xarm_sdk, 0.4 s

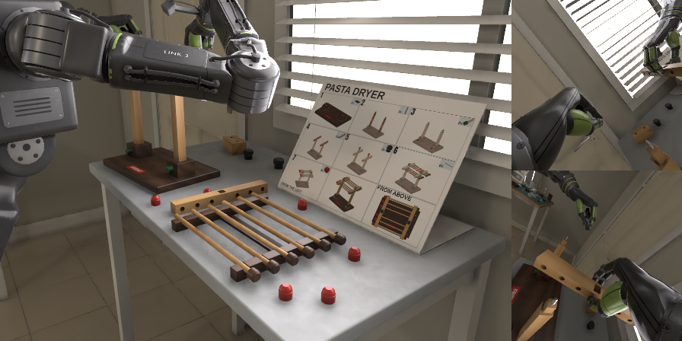R 462 -73 305, 14 29 -95, 44 84 32, 24, tips 15 28 124, 24 67 125, 6 67 124, -10 43 56, -22 42 51. L 480 181 341, 53 -37 -77, -63 44 -64, 0, tips 14 -45 124, 17 -53 125, 6 -45 63, -10 -43 56, -22 -42 51. Base. Camera -296 -926 401, 72 61 -33, 65 -76 0
right.set_servo_cartesian([462.3, -73.0, 304.5, 161.2, -0.6, 152.4])
right.set_gripper_position(208)
right.move_thumb(15.3, 28.5, 123.7)
right.move_index(23.6, 66.9, 124.8)
right.move_middle(6.3, 67.1, 124.4)
right.move_ring(-10.0, 42.9, 55.7)
right.move_little(-21.8, 41.6, 51.2)
left.set_servo_cartesian([480.0, 181.2, 340.8, -140.0, 0.0, -124.6])
left.set_gripper_position(0)
left.move_thumb(13.9, -44.5, 124.0)
left.move_index(16.9, -52.8, 125.5)
left.move_middle(6.1, -44.7, 63.0)
left.move_ring(-10.0, -43.4, 55.7)
left.move_little(-21.8, -41.7, 51.0)
base.move(0.0, 0.0, 0.0)

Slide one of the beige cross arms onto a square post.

right.set_servo_cartesian([395.9, -80.8, 317.2, 163.1, -0.1, 171.9])
right.set_gripper_position(75)
right.move_thumb(17.2, 47.7, 117.2)
right.move_index(22.5, 57.8, 122.4)
right.move_middle(5.6, 57.9, 121.1)
right.move_ring(-10.1, 43.2, 55.5)
right.move_little(-21.1, 40.7, 51.9)
left.set_servo_cartesian([480.1, 181.3, 340.8, -140.0, 0.0, -124.6])
left.move_thumb(17.2, -66.2, 114.3)
left.move_index(20.7, -30.5, 114.6)
left.move_middle(6.1, -44.4, 63.2)
left.move_ring(-10.2, -43.1, 55.6)
left.move_little(-21.3, -41.2, 51.4)
base.move(0.1, 0.1, 0.0)
